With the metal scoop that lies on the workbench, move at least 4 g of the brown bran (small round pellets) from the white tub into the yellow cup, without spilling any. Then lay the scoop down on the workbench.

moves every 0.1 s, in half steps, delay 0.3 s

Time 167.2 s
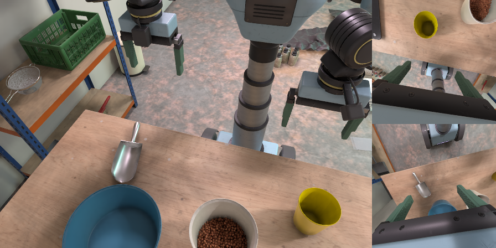C548 R482593379500600499594500466110e443564438 L568612342500600499406500534110e636583359

hold
R500500500500504498500 L510500497
R502500498499512494500e497486508 L525500490e529482504
R501502496499522490500 L548500483e554464508
R503502493498528486500 L571498475e573456516
R503504493498532484500 L586500469e578468521
R501506492498534484500 L594500466e574484525
R499508492498534484500 L594502466e569494528
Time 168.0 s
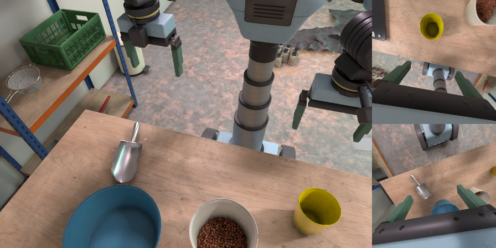C548 R482593379505600498589495456110e442562439 L575612339500600499406500534110e642579360

R499506490495534482500 L594498464e561496527
R499510490495534482500 L592500466
R497512490495532482500 L590500469
R495512491495532481500 L575500473
R493514491495532481500 L554500480
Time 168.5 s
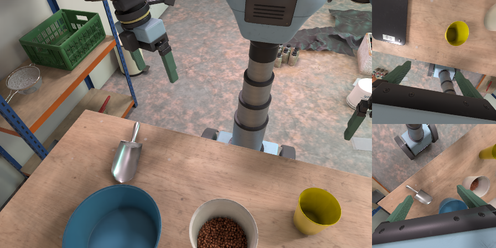C548 R482595376520597491567479429110e439566444 L602612329499600499406499534110e664574368

R490516489495532481500 L529500490
R490516489495532479500 L512500496
R490518489493530479500
R488520490493530479500
R486522490493530479500
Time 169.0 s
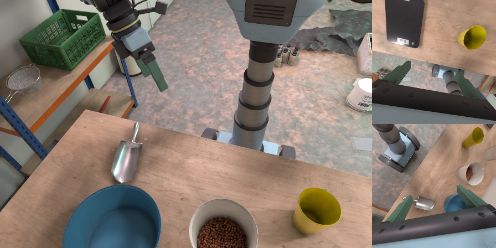C548 R480599373534592478538466414110e436571452 L615612325499600499406500534110e670575372

R486522490495530479500
R485524492493530477500
R483526492493530477500
R483528492493528477500
R483528492493528477500
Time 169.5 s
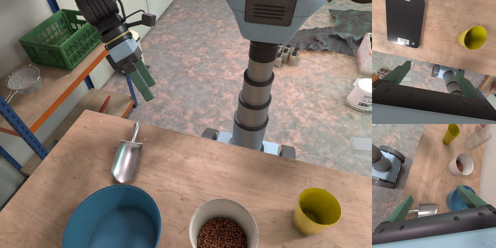C548 R477604371542583464508457410110e433576459 L615612325500600499406500534110e670575372

R479530493493528477500
R477530495492528475500
R477532497494528475500
R478534499494528475500
R476536502494528475500
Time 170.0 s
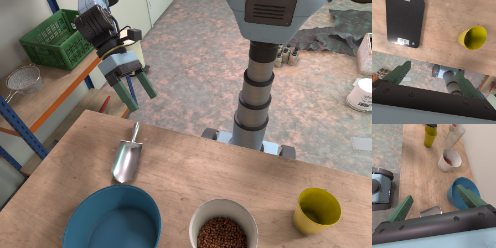C548 R472612369547570446475452416110e431581470 L615612325500600499406500534110e670575372

R474536504494528475489
R474536504496528474500
R475538506496528474484
R475540510498528474500
R475540512500526474489
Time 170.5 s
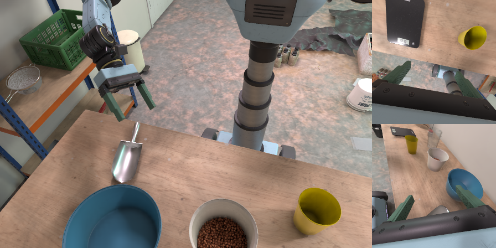C548 R466621369546555431443458429099e431584480 L615612325500600499406500534110e670575372

R474538514500526476500
R474540518502528475489
R477540522504528475500
R479540523506528475489
R479538525508528475500
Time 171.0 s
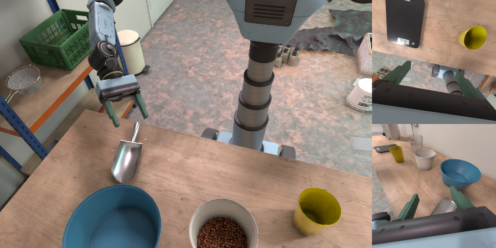C548 R459631371539544419419475447070e432586487 L615612325500600499406500534110e670575372

R480538527509528476489
R480536529511528478500
R482536531511528478500
R484532531511528478500
R487532534513530480500
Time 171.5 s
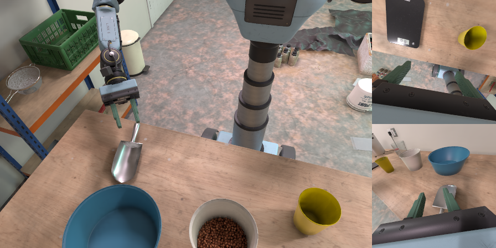C548 R453642378528542414405498469044e433588493 L615612325500600499406500534110e670575372

R487526534514530482500
R489526534514530482500
R492524529512526484500
R495518523508520489500
R496510515505512495500
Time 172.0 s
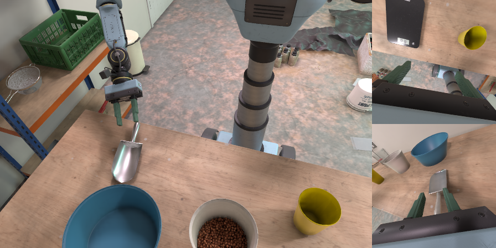C548 R449651387511549414402521499044e434585498 L615612325500600499406500534110e670575372

hold
R500500502
hold
hold
R503508495500500498500
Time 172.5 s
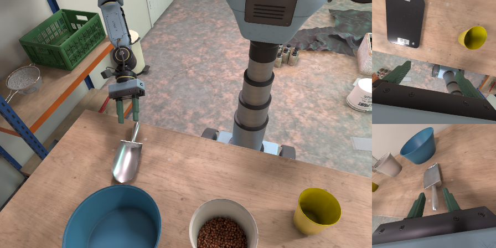C548 R448653391505552415404526510044e434584499 L615612325500600499406500534110e670575372

R506520489499500494500
R510532486499502494500
R512542486499502494500
R515544490499502494500e509550493
R511540494
R508528499
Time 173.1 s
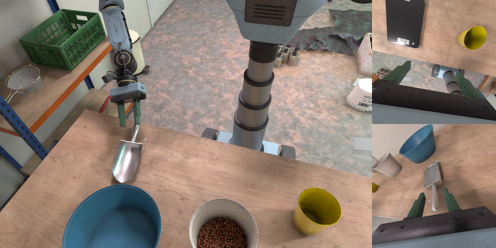C548 R450658389506552415405529511044e434590497 L615612325500600499406500534110e670575372

hold
hold
R500500500500500500460
R500500500500500500460
R500500500500500500461
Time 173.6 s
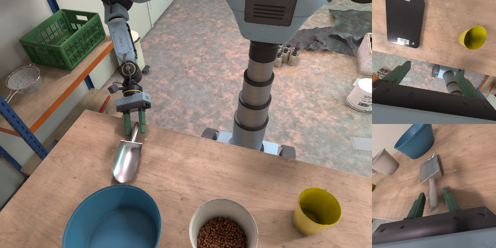C548 R452665387507551414406531511044e436597496 L615612325500600499406500534110e670575372

hold
hold
hold
R506484497
R511464492502502500500
R520438483504508499500
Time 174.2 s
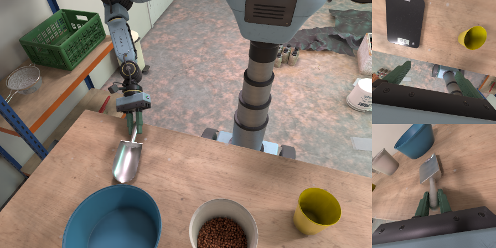C548 R452665387507551414406531511021e436597496 L615612325500600499406500534110e670575372

R529420478506512497500
R541412474507516493500
R548412469509518491500
R555416464513520490500
R561418461512522488500
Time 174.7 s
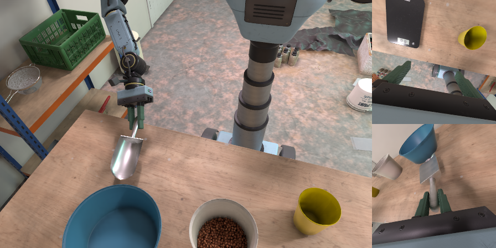C548 R457651384502555416407532519021e433589493 L615612325500600499406500534110e670575372

R564422456514524486500
R564428454514526486500
R565434450514526486500
R569436447514526484500
R570440443515526480500
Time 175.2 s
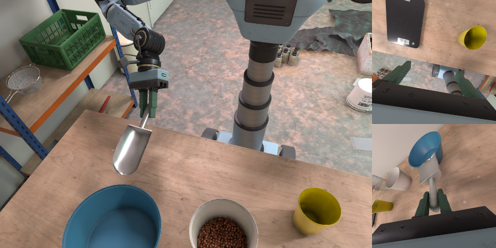C548 R472629374492565424417538542021e434595473 L615612325500600499406500534110e670575372

R572444441515526480500
R574450439513526480500
R576454436513524478500
R577458434513524478500
R577462432513524476500
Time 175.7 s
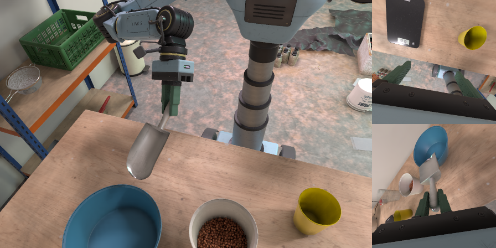C548 R491613359488577438438543565021e447597436 L615612325500600499406500534110e670575372

R578468428511524476500
R576472426510524474500
R578476426510524474500
R578480424510524474500
R575482422510524472500
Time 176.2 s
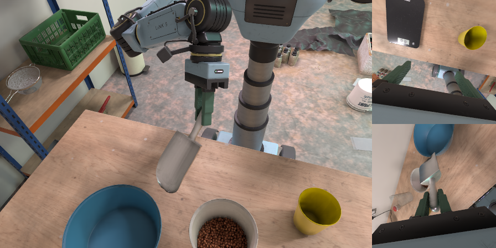C548 R510604343493586450462544581021e465591415 L615612325500600499406500534110e670575372

R572486425510522472500
R565490432508522475500
R556492439505522479500
R538496456504518485500
R524498470503512490500
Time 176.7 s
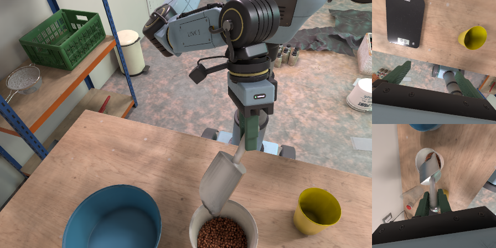C548 R530599323506592461492539592021e491582401 L615612325500600499406500534110e670575372

R508498485499506494500
hold
hold
hold
R495508495501504494500
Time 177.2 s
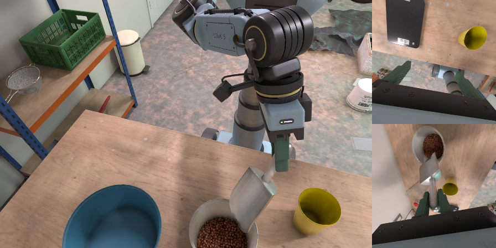C548 R540598313514592464509535593021e508573398 L615612325500600499406500534110e670575372

R488516490502508488500
R480528485503514481500
R475538481504518475500
R471546480504518469500
R467548481501518467500
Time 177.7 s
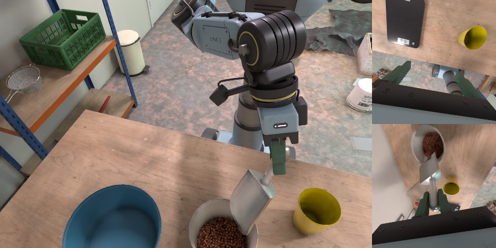C548 R539600312517592464513534593021e507574398 L615612325500600499406500534110e670575372

R468552487500518470500
R472552490500516476500
R481552495500512484500
R490548497499506492500
R492540499
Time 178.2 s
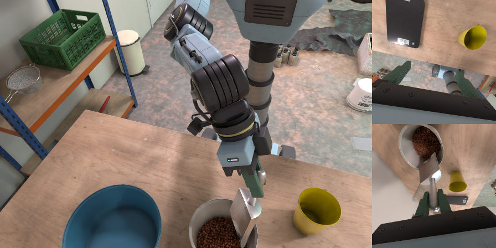C548 R531613307536585462538524589021e499585400 L615612325500600499406500534110e670575372

R488530500
R482516499502500500500
R474504500
R469496498
R471494498500500502500
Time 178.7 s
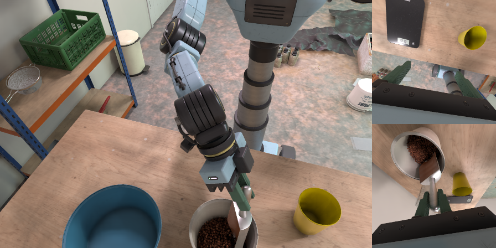C548 R527623306540583460543522588021e497591401 L615612325500600499406500534110e670575372

R486494498500496512500
R502494500499490522500
R521496503498486531500
R529500506499484535500
R531504508497482535500
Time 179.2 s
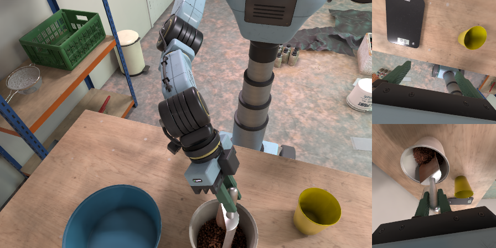C548 R521623306537585461540523589021e497587401 L615612325500600499406500534110e670575372

R532506509497482533500
R530510514494480531500
R527510516492480531500
R525504517492482531500
R524494515492484531500
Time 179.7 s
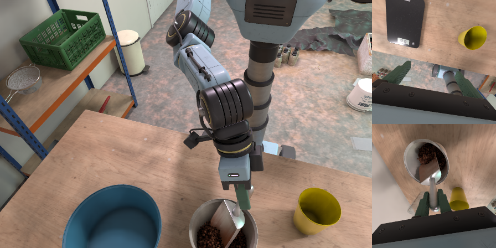C548 R528623307517592464519533592021e503586400 L615612325500600499406500534110e670575372

R527484516491484534500
R523478519489484534500e496494499
R519476519489484532500
R515482520489484532500
R517492522487484532500
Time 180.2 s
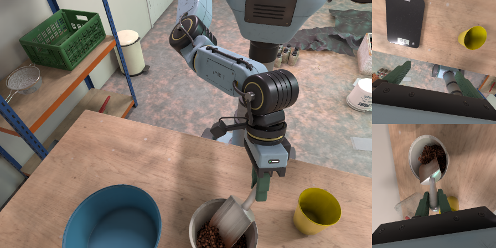C548 R535623312496591458493542591021e504589400 L615612325500600499406500534110e670575372

R517500522485486533500
R515508522483488533500
R513514522482490531500
R511520521480490531500
R509524519478490531500
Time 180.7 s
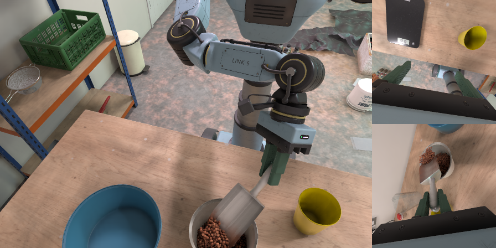C548 R540620317476580445467546582021e502590400 L615612325500600499406500534110e670575372

R507526519478490530500
R503528518478492530500
R498528514476494530500
R497528508474492528500
R497528507474492528500
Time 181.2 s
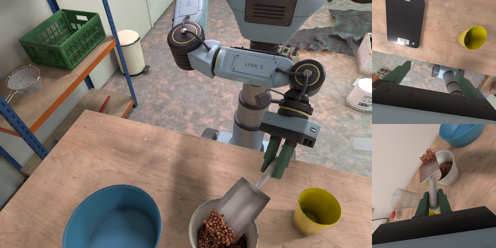C548 R543625323461559429446548569021e501595401 L615612325500600499406500534110e670575372

R493528505474494526500
R490526499472496526500
R488526498472496526500
R487524494474494526500
R485522492473494524500
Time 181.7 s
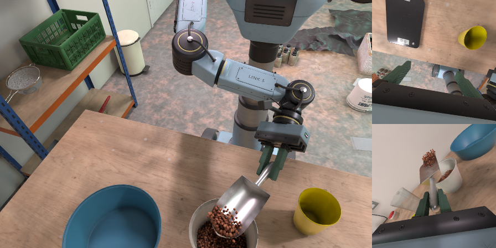C548 R542634325454526415428546553021e502602403 L615612325500600499406500534110e670575372

R487518492479496519500
R491512493484498513500
R495504497491498507500
hold
hold
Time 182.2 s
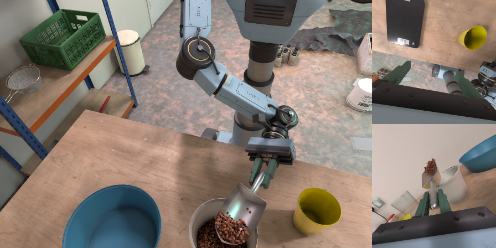C548 R538640323455498411418540540021e505607405 L615612325500600499406500534110e670575372

R500500500
hold
hold
hold
hold
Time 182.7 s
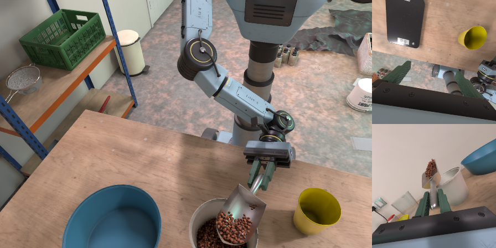C548 R538640323456494410416539538021e506608406 L615612325500600499406500534110e670575372

hold
R498496500494500501500
R498494500488498500500
R498492502484496500500
R496490503482494501500
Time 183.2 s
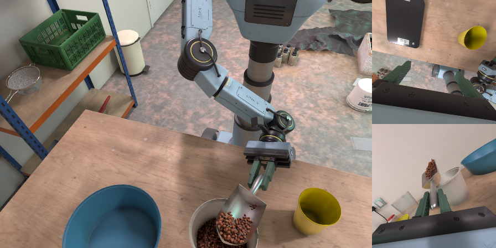C548 R538640323456494410416539538021e506608406 L615612325500600499406500534110e670575372

R494488503482494499500
R494488503482494499500
R498490502484494500500
R498492500486496502500e497516508
R500496500492498501500
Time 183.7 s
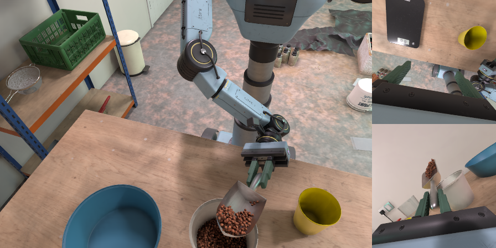C548 R537638323460480411415545528021e505609406 L615612325500600499406500534110e670575372

hold
hold
hold
hold
hold
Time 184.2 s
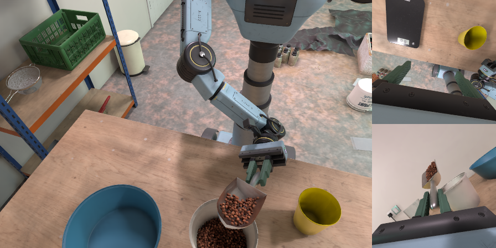C548 R536637324462473411414547522021e505611407 L615612325500600499406500534110e670575372

hold
hold
hold
hold
hold
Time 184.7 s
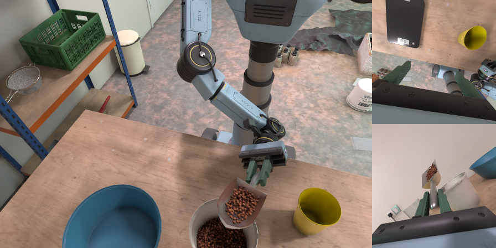C548 R536637324462473411414547522021e505611407 L615612325500600499406500534110e670575372

hold
hold
hold
R507494507500498498500
R514492512502494498500
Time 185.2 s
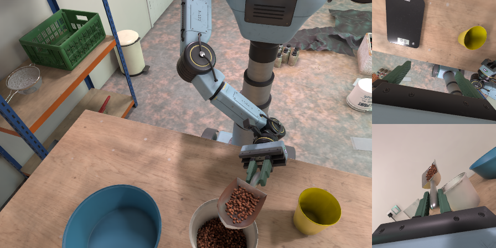C548 R536637324462473411414547522021e505611407 L615612325500600499406500534110e670575372

R525490519504490497500
R534488525504488497500
R548488535504484497500
R559492542503478495500
R568496549505474495500e495492497
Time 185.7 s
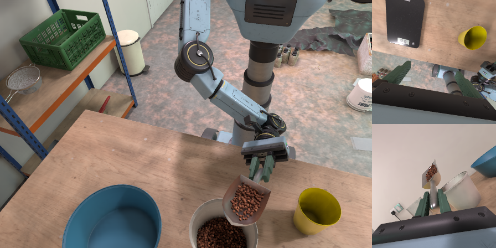C548 R539636326465475409414548520021e503610407 L615612325500600499406500534110e670575372

R572498552506474497500e503492495
R577500553508476497500
R579502555509478495500e509520509
R572506552511482494500e510526513
R564508547513484494500e515518508
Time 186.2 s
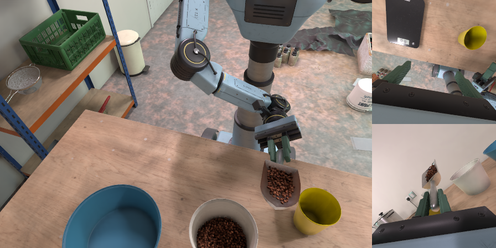C548 R557634339486482403414550503021e502608406 L615612325500600499406500534110e670575372

R552512539513488494500e517510504
R541514530514490496500
R529512520510492497500
R518510514506494497500
R509506509
